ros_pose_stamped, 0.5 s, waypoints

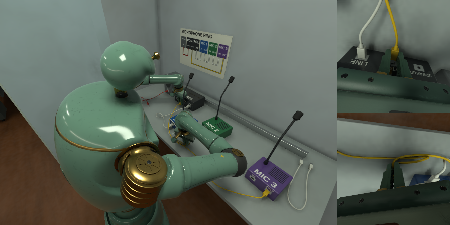R 384 62 833, 18 12 -98, -56 83 0, 4. L 542 437 845, 17 3 -98, -25 97 -1, 15. Base. Camera 62 -452 1507, 31 74 -60, 92 -40 -2
right_pose: {position: {x: 0.3835, y: 0.0622, z: 0.8332}, orientation: {x: -0.293, y: 0.950, z: 0.029, w: 0.101}}
right_gripper: {position: 0.0038}
left_pose: {position: {x: 0.5422, y: 0.4367, z: 0.8448}, orientation: {x: -0.125, y: 0.988, z: 0.006, w: 0.088}}
left_gripper: {position: 0.0147}
base: {forward: 0.0000, left: 0.0000, turn_left: 0.000}

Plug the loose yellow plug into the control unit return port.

right_pose: {position: {x: 0.3837, y: 0.0623, z: 0.8330}, orientation: {x: -0.294, y: 0.950, z: 0.029, w: 0.101}}
right_gripper: {position: 0.0043}
left_pose: {position: {x: 0.5565, y: 0.4398, z: 0.8409}, orientation: {x: -0.125, y: 0.988, z: 0.006, w: 0.089}}
left_gripper: {position: 0.0078}
base: {forward: -0.0001, left: 0.0000, turn_left: 0.001}
